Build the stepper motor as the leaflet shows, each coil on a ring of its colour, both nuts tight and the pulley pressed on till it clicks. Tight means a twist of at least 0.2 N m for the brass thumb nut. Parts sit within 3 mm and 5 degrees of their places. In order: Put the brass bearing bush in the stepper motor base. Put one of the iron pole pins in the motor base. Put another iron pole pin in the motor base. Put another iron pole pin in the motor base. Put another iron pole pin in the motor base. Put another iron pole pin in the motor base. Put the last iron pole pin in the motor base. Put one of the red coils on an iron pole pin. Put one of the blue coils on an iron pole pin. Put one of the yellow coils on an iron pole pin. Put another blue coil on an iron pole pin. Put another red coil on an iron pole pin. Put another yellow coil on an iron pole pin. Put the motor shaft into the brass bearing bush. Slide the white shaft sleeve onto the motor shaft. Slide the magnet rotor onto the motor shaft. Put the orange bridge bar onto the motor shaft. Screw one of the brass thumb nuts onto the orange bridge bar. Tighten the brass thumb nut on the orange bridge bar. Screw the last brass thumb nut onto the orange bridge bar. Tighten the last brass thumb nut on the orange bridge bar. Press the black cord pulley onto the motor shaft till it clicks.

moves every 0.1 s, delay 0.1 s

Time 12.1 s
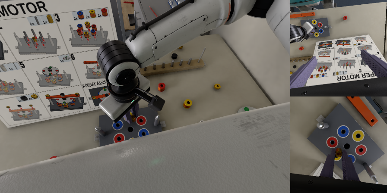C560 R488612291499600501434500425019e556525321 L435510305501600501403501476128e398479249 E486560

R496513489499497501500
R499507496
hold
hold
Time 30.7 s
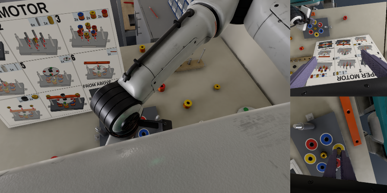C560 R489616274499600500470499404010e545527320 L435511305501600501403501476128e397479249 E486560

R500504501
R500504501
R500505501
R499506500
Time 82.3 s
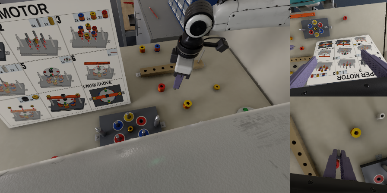C560 R531613327501600501470501405010e602528309 L435510304501600501403501476128e397479249 E486560

R463503458
R461502461
R460502463
R459501465
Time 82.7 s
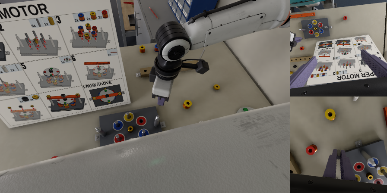C560 R514614309502600500470501404010e587528317 L435510304501600501403501476128e398479249 E486560

R460502467
R468503475
R479504483
R490503492
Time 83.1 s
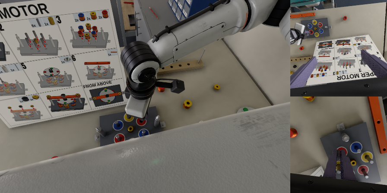C560 R499615296502600500470501404010e567530322 L435510304501600501403501476128e398479249 E486560

hold
hold
hold
hold
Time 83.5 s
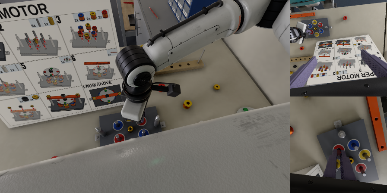C560 R497616295501600500470500405010e564531322 L435510304501600501403501476128e398479249 E486560

R501501500
R501502499500500501500
R501504499
R501505500
R500505500
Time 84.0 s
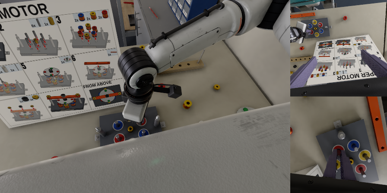C560 R498617295500600500470500404010e565531322 L435510304501600501403501476128e398479249 E486560

R500505500
R500505500e498499500
R500505500
R500505500
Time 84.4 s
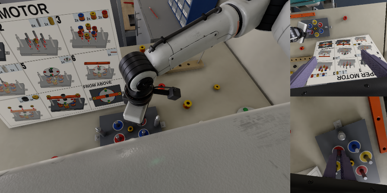C560 R498619295500600500470500404010e564532322 L435510304501600501403501476128e398479249 E486560

R500505499
R500504500
R500504500
R500504500
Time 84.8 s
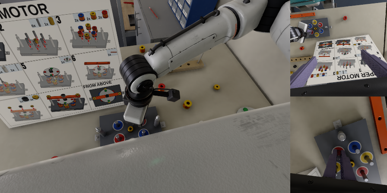C560 R498621295500600500470500404010e564533322 L435510304501600501403501476128e398479249 E486560

R500500500
R500499500
hold
hold
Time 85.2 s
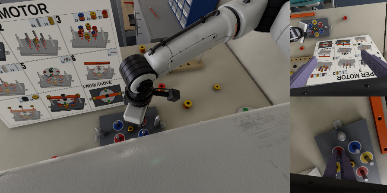C560 R498621295500600500470500405010e564533322 L435510304501600501403501476128e398479249 E486560

hold
hold
R500499500500500500514
R500498500
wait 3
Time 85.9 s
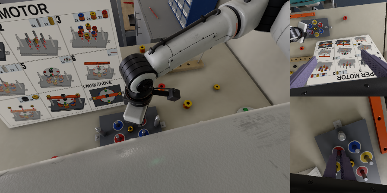C560 R498620295500600500470500404010e564533322 L435510304501600501403501476128e398479249 E486560

hold
hold
hold
R500499500
R500489500
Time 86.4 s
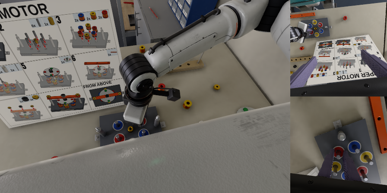C560 R498620295500600500470500405024e564533322 L435510304501600501403501476128e398479249 E486560

R501479503
R508479516500504500500
R516484530500508500524
R522491540500511500500
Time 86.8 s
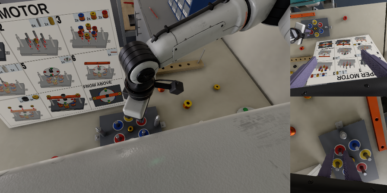C560 R499613298500600500468500405024e568529322 L435510304501600501403501476128e398479249 E486560

R525496545500512500500
R527500545500512499500
R526503544500512499500e525499493
R525506543500513500500e521501493
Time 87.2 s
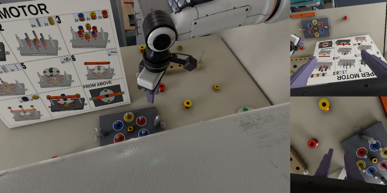C560 R510611316500600500452500412043e583528318 L435510304501600501403501476128e398479249 E486560

R523509540501512500500e516504495
R517514528501509499500e509505497
R509516516501505500500
R503510507501502500500
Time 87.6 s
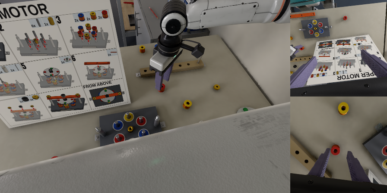C560 R519615333500600499438500422048e589529316 L435510304501600501403501476128e397479249 E486560

hold
hold
hold
hold
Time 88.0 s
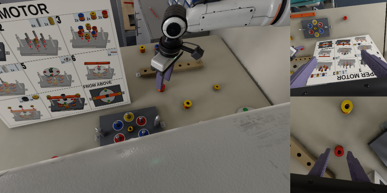C560 R520617334500600500436500423048e590531316 L435510304501600501403501476128e398479249 E486560

R499512500
R498523501
R498522500
R499514500
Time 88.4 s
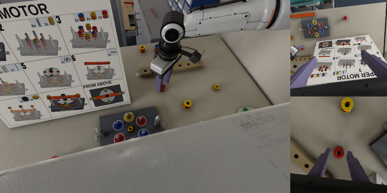C560 R520622334500600500436500423048e589533317 L435510304501600501403501476128e398479249 E486560

R500507500
hold
hold
R500500500500500500460
R500500500500500500460
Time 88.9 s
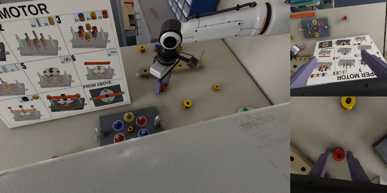C560 R520626335500600500436500423048e588535317 L435510304501600501403501476128e398479249 E486560

R500500500500500500460
hold
hold
R500500500500500500470
R499499499
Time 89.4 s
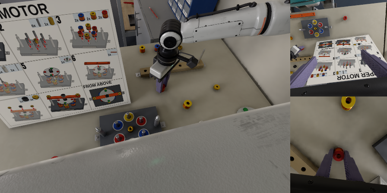C560 R520626335500600500436500423029e588535317 L435510304501600501403501476128e398479249 E486560

R497493494
R493486488
R487483478
R481482468
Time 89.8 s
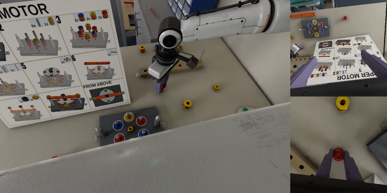C560 R517622331500600501436500423029e588534317 L435510304501600501403501476128e398479249 E486560

R480481464e486489505
R480481463e484488505
R480482461e480490505
R479482460e477491506
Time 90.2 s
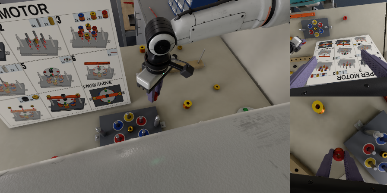C560 R508614315500600501436501423029e582530319 L435510304501600501403501476128e398479249 E486560

R478485461e473492505
R480490463
R485499473
R490506484
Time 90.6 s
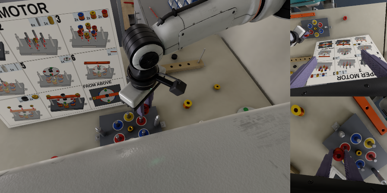C560 R500608298500600501436501423029e570526321 L435510304501600501403501476128e398479249 E486560

R495507493
R498503498
hold
hold
hold
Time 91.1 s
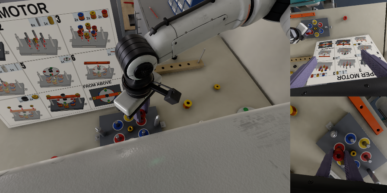C560 R497610295500600500436500423029e565527322 L435510304501600501403501476128e398479249 E486560

R500501500
R499503499
R499504499
R499504500
R500504500
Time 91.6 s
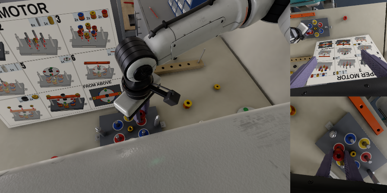C560 R497612295500600500436500423029e565528322 L435510304501600501403501476128e398479249 E486560

R500505500
R499505500
R499504500
R499504500
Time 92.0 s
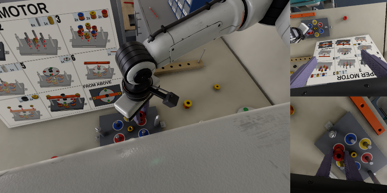C560 R497614295500600500436500423029e565529322 L435510304501600501403501476128e398479249 E486560

R500504500
hold
hold
hold
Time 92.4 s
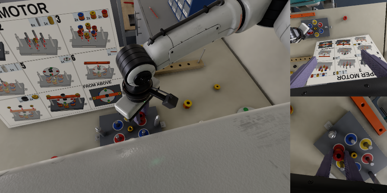C560 R497615295500600500436500423029e564530322 L435510304501600501403501476128e398479249 E486560

R500508500
R500516500
R500516499
R500511499500500501514
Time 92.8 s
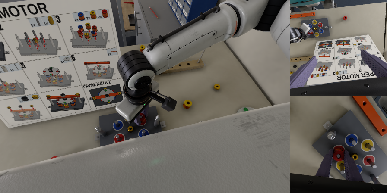C560 R497620295500600500436500423029e564532322 L435510304501600501403501476128e398479249 E486560

R501506499500500501512
hold
hold
R500501500
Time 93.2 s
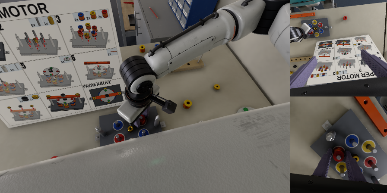C560 R497622295499600500436500423043e564534322 L435510304501600501403501476128e398479249 E486560

hold
R500498500
R500488500
R501478502
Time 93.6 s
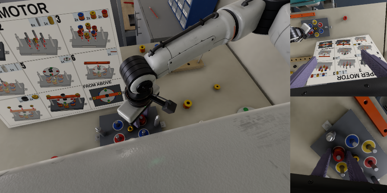C560 R497621295499600500436500423041e564534322 L435510304501600501403501476128e398479249 E486560

R508472510
R517470519e526479497
R524474527
R529479533
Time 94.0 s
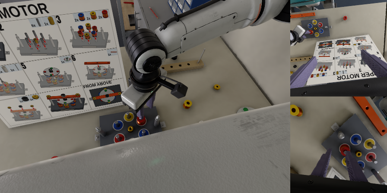C560 R502609301499600500436500423041e571528321 L435510304501600501403501476128e398479249 E486560

R532482536
R533483537
R534484537
R534484536
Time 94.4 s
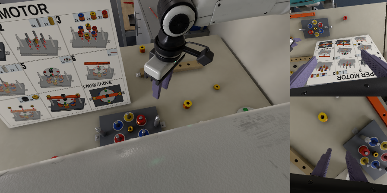C560 R516601317499600500436499423041e589524316 L435510304501600501403501476128e398479249 E486560

R532485536e524494487
R529486535e518494489
R524490527
R517494518
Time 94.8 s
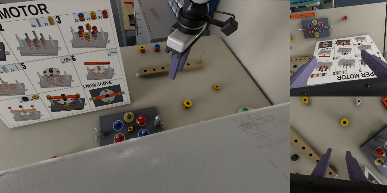C560 R530595332499600500436499423041e601522310 L435510304501600501403501476128e398479249 E486560

R509497509
hold
hold
hold
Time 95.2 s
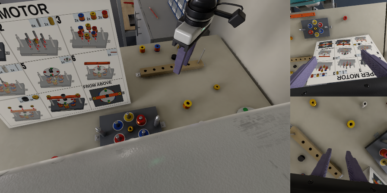C560 R533593335499600500436499423041e603522308 L435510304501600501403501476128e398479249 E486560

hold
B499500500
B492500500
B479500500
B465500500
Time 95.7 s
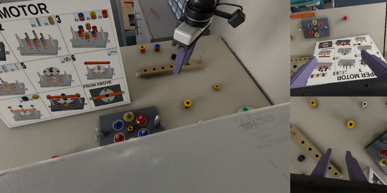C560 R533594335499600500436500423041e603522307 L435511304501600501403501476128e398479248 E486560

B453500500
B445500500
B442500500
R500500500 B444500500
